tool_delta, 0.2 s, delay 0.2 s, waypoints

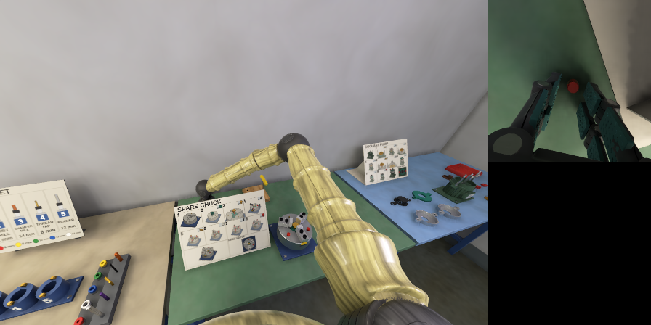R -203 811 611, 0 100 -1, -42 -1 -91, 34. Base. Camera 833, 0 57 82, 100 0 0

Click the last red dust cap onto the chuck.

R500500500499500500468 B500500500
